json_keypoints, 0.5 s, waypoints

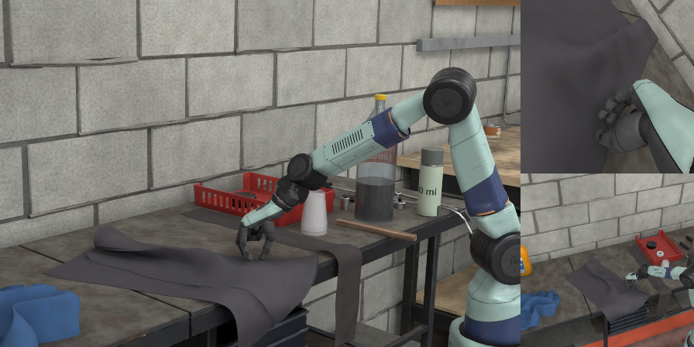R 559 -164 917, 1 0 -100, 98 -19 1, 14, tips 14 32 124, 24 60 125, 6 61 125, -10 40 66, -22 39 60. Camera 687 1647 1524, -7 -97 -22, -100 7 2
{"arm": {"points": [558.5, -164.5, 1036.9, 542.7, -160.7, 916.8, 576.1, -167.1, 917.0], "thumb": [14.0, 31.7, 124.3], "index": [23.9, 60.1, 125.5], "middle": [6.4, 61.4, 125.4], "ring": [-9.6, 39.9, 65.9], "little": [-21.5, 39.2, 59.5]}}

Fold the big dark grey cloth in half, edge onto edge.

{"arm": {"points": [557.9, -214.4, 1033.8, 540.6, -212.3, 913.8, 576.0, -215.5, 913.9], "thumb": [14.6, 31.4, 124.3], "index": [23.8, 62.7, 125.4], "middle": [6.4, 61.4, 126.1], "little": [-20.5, 39.2, 59.6]}}
